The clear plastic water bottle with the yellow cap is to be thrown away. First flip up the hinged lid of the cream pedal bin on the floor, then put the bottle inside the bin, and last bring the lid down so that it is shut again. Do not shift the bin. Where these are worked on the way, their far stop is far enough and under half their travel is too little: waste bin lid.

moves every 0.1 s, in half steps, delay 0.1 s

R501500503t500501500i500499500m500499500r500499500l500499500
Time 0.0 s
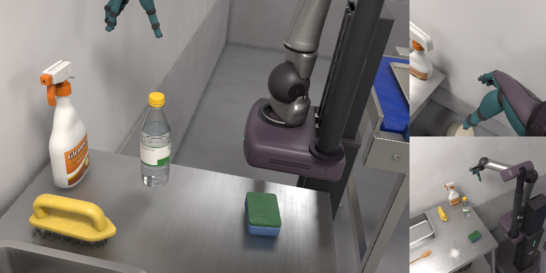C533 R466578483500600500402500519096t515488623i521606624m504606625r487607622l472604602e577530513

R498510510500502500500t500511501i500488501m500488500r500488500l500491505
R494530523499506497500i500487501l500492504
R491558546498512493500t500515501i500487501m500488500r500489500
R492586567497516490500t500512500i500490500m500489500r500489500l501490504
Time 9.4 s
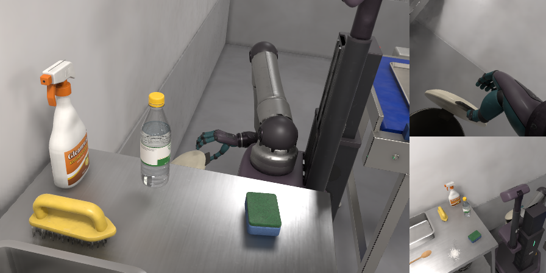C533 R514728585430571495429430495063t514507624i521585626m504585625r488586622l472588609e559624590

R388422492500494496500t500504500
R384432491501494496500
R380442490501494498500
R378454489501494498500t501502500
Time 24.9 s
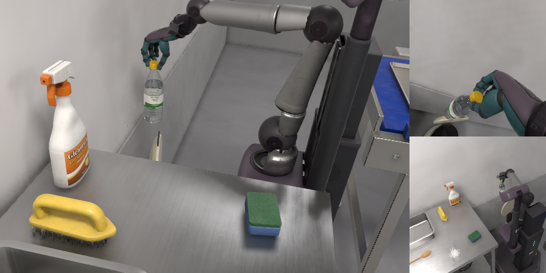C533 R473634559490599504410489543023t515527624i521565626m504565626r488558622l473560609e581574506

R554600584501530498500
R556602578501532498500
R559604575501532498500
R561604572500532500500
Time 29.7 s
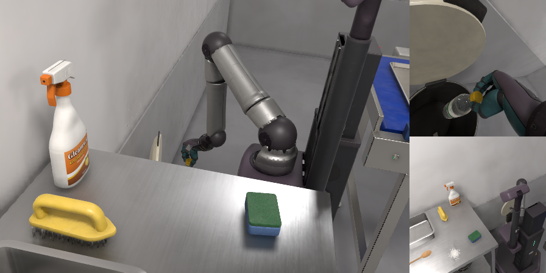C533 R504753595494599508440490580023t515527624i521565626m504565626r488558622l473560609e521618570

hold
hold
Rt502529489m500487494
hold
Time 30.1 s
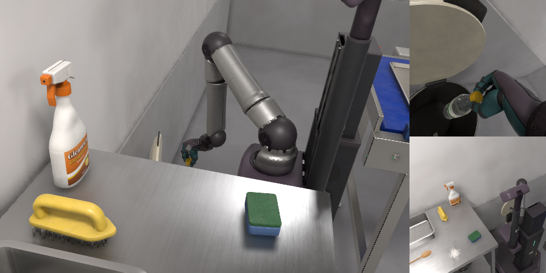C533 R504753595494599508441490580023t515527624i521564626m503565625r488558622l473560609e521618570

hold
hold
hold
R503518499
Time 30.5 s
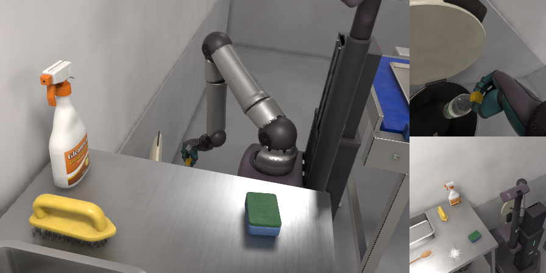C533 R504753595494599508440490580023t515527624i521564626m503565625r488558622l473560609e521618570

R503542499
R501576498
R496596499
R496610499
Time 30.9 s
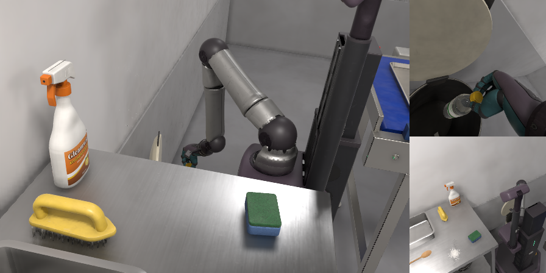C533 R504764595494599508441490580023t515527624i521564626m503565625r488558622l473560609e517629574

R496614499
R501616498
R504618500
R506620502
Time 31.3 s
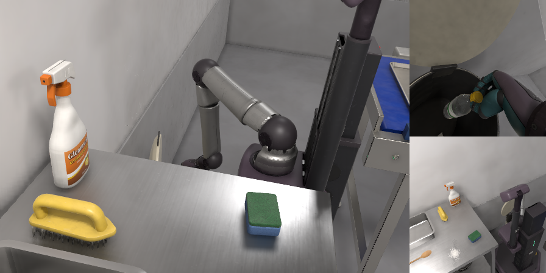C533 R504784595494600508440490580023t515527624i521564626m503565625r488558622l473560609e514650578

R506620502
R502608501
R501590498
R499568497
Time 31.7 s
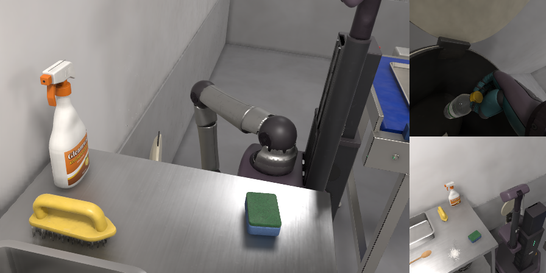C533 R504804595494600508441490580023t515527624i521564626m503565625r488558622l473560609e514669578

R500550496
R501532498
R501520498
R500510500
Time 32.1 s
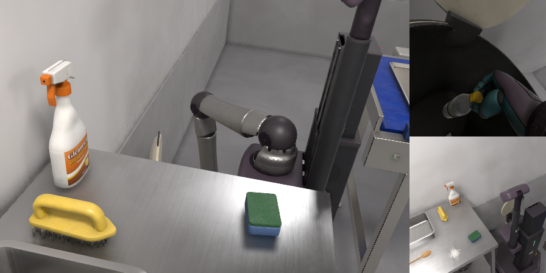C533 R504812595494599508440490580023t515527624i521564626m503565625r488558622l473560609e515677577

hold
hold
hold
hold
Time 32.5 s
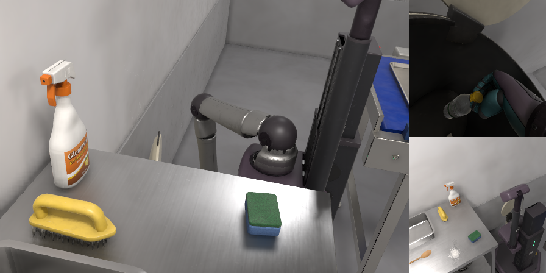C533 R504813595494599508440490580023t515527624i521564626m503565625r488558622l473560609e515678577

hold
Rt500522493i499485495m501491496
R500492500t500508498i500495499m501497499
R500482500t500499500i500501500m500501500r500501500l500501500
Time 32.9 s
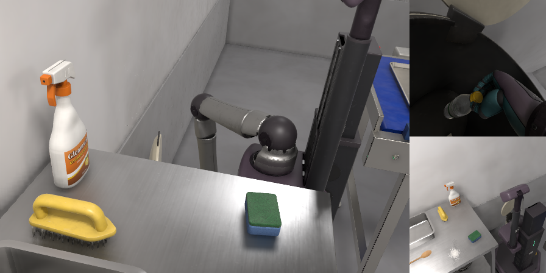C533 R504813595494599508440490580024t515526624i521564626m503565625r488558622l473560609e515678577

R499468502t500497500i500503500m500503500r500504500l500504500
R499446504t500496500i500505500m500505500r500506500l500506500
R499424504t500487499i500516499m500510499r500519500l500520500
R498398499t500489500i500513500m501512500l499517500
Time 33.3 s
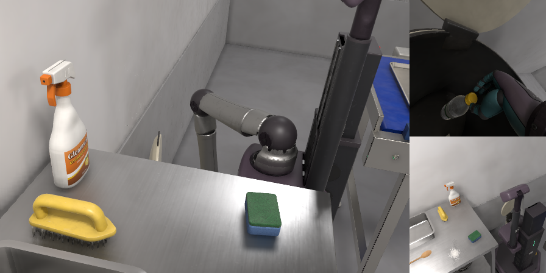C533 R504805595494599508441490580036t515520624i521571626m503571625r487566622l472568610e514670578

R500380496500496500500t500493500i500508500l501513500
R502372494500486500500i500501500m501504500r500506500l500505499e507372503
R504372495500474500500t500501500e522372504
R503372497501466503500r500502500
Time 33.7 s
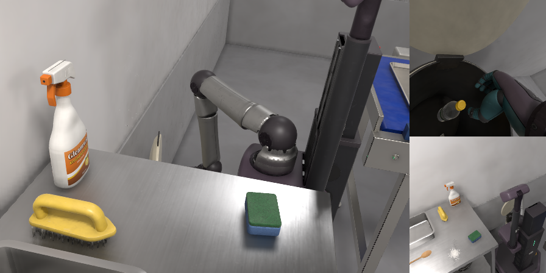C533 R504784595493599508435489576051t515513624i521579626m504579625r487579622l472581609e514650578

R500374494504462506500
R497374490505464508500
R493374489508464512500
R492372488510466514500
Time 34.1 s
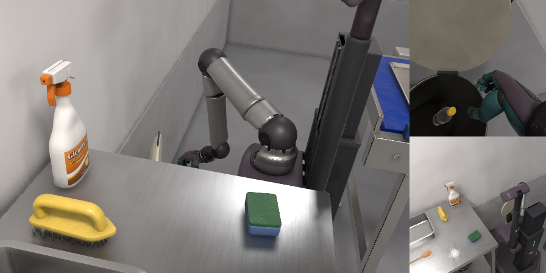C533 R503763593487599510421484560050t515514624i521579625m504579625r487580622l472582609e520630577

R492372488509466516500
R488372487510466519500
R483376483509468521500
R477380481511468523500
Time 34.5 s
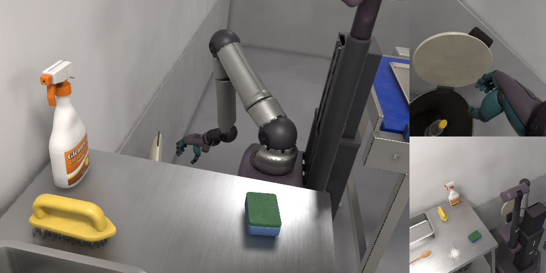C533 R500741591476596512413473542050t515514624i521579625m504579625r487580622l472582609e529612572

R469384480510468525500
R455392477509468529500
R440400471508470531500
R423420467506472530500
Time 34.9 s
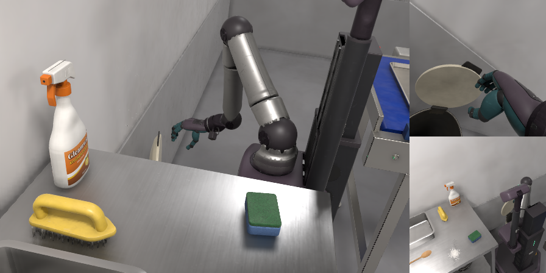C533 R493722588459590511413457524050t515514624i521579625m504579625r487580622l472582609e535601566

R410440467505474525500
R412468474503476516500
R425486483501480509500
R454498491499488502500
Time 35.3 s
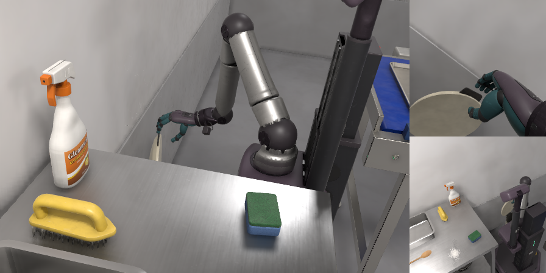C533 R478715583448585507416447510050t515514624i521579625m504579625r487580622l472582609e533600563

hold
hold
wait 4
R504500500
hold
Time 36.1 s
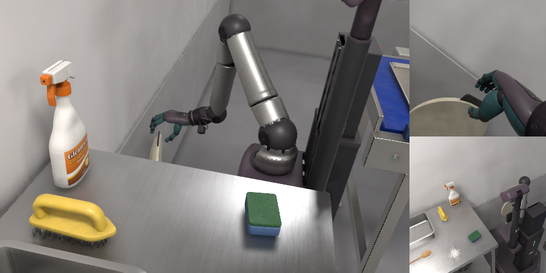C533 R475715582448585505415447508050t515514624i521579625m504579625r487580622l472582609e532600563

hold
hold
R504518500
R507538498
R513546500
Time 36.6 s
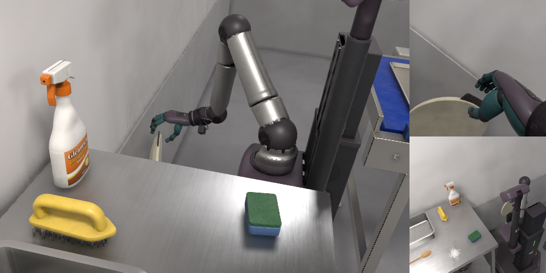C533 R476716582448585505415447508050t515514624i521579625m504579625r487580622l472582609e532602565

R521540501
R542524501501498503500
R566512501500496504500
R580506502502494507500
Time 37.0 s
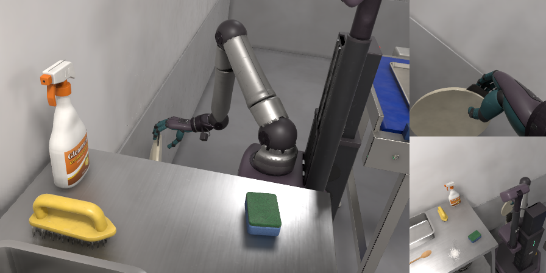C533 R480723582447585505416447508050t515514624i521579625m504579625r487580622l472582609e532608570

R586508504499494508500
R583512505499494508500r500499499
R583518505499494508500
R582520503501494509500
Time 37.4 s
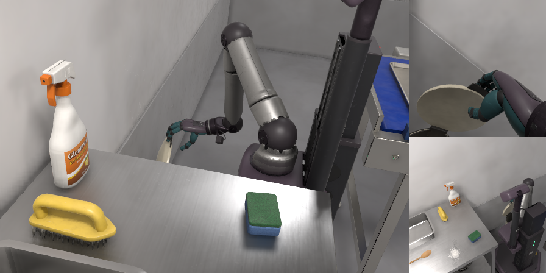C533 R494724583443582503418443505050t515514624i521579625m504579625r487580621l472582609e538612577

R584524503501494509500
R596530506501494509500
R604538507500494511500
R603556509500496511500
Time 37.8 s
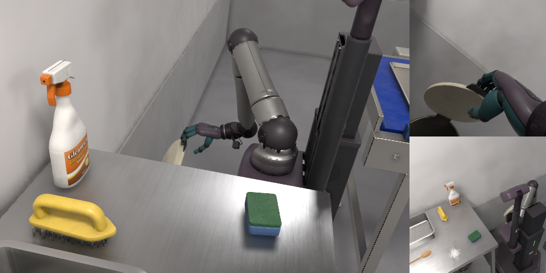C533 R509728584439579502421439502050t515514624i521579625m504579625r487580621l472582609e546621585

R592572506500496513500r500500501
R578588508498496512500
R567596508500496513500
R559604507500496511500
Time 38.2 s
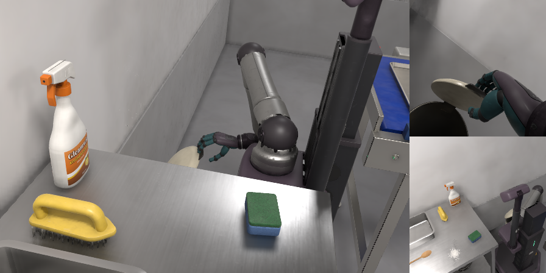C533 R524741586433574500426433500050t515514624i521579625m504579625r488580622l472582609e556640595

R551608502500498511500
R545612500500498511500
R539612498500498511500e581624505
R534608495500498513500e583618495
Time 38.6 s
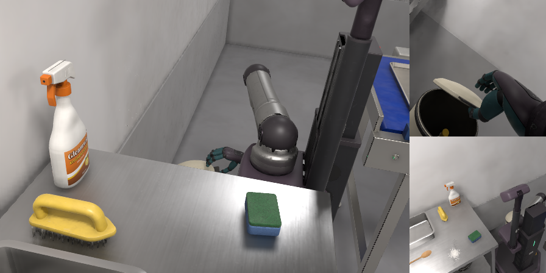C533 R532759586428570498430428499051t515514624i521579625m504579625r488580622l472582609e565663598

R525598495500500513500e573610487
R517580495501500509500
R509564499t501501501
R506546502
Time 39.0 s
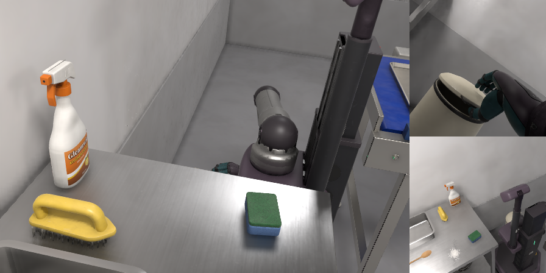C533 R536775586423564498436423499051t515514624i521579625m504579625r488580622l472582609e575680596

R502534501
R500520500
hold
Rt500500499
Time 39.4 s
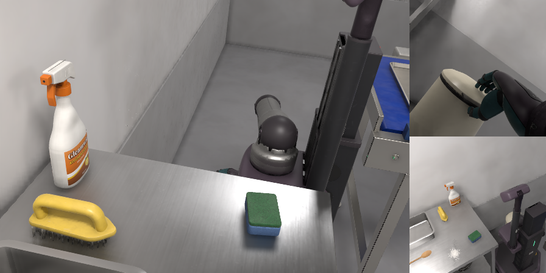C533 R537781586423564498436423498050t515515625i521579625m504579625r488580622l472582609e576684595

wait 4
R498500499
hold
hold
R511498500t500488500i500512500m500512500r500512500l500510499
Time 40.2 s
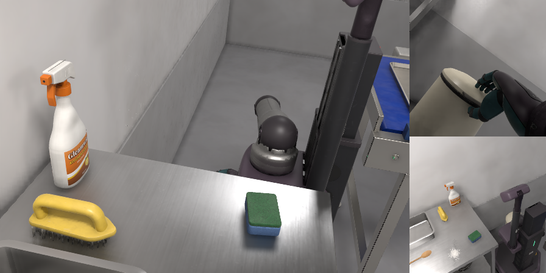C533 R537781586424565498435424498050t515515624i521579625m504579625r488580622l472582609e575684595

R523496500499500497500t500480501i500523500m500522501r500522500l500519495
R539490499500500494500t500476499i500522499m500524500r500521500l500520494
R547478500500500489500t500483498m500516500r500513499
R549452501500500487500t500492498i500505498r500508499l500505497
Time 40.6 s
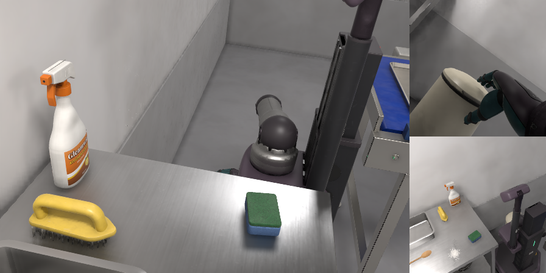C533 R542780586426567498433426499096t515491624i521601626m504604626r487602622l472603603e577682595

R544424503501500485500l500502499
R535402502502500484500
R527396502500498483500
R522406499499498485500
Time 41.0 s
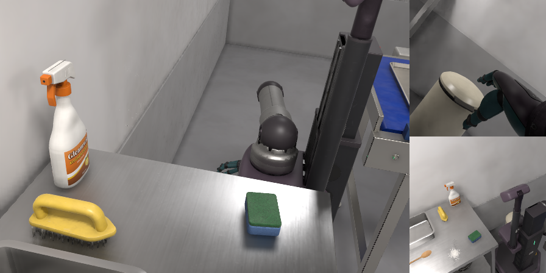C533 R549766587432574499426432498096t515488623i521601626m504606626r487607622l472604602e575665598

R517424500500498489500
R511452500
hold
hold
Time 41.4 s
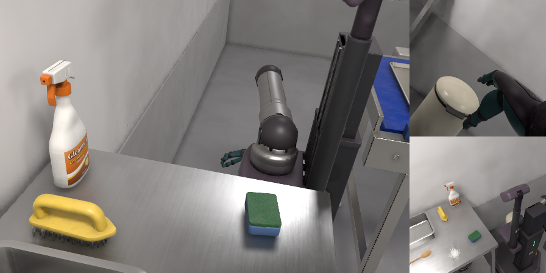C533 R551756587436577498423436498096t515488623i521601626m504606626r487607622l472604602e572654598

R499498497500500500500
hold
hold
R500500500
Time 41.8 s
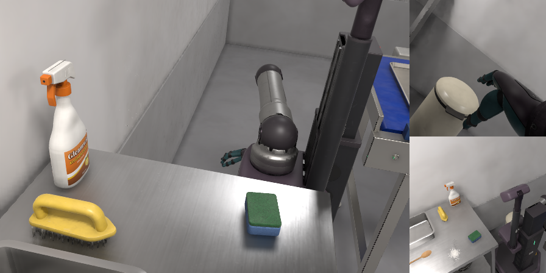C533 R551756587436577498423436498096t515488623i521601626m504606626r487607622l472604602e572654598

hold
hold
hold
hold
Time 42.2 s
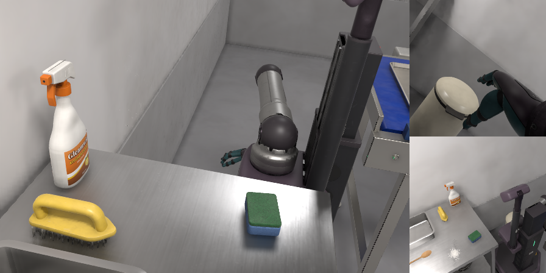C533 R551756587436577498423436498096t515488623i521601626m504606626r487607622l472604602e572654598

hold
hold
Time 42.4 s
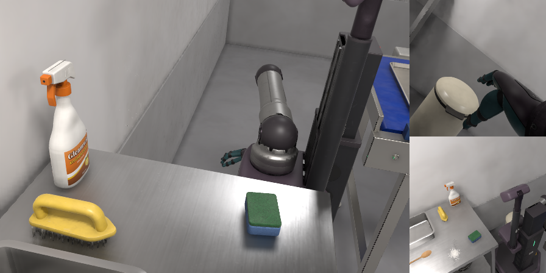C533 R551756587436577498423436498096t515488623i521601626m504606626r487607622l472604602e572654598

hold
hold
hold
hold
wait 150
done
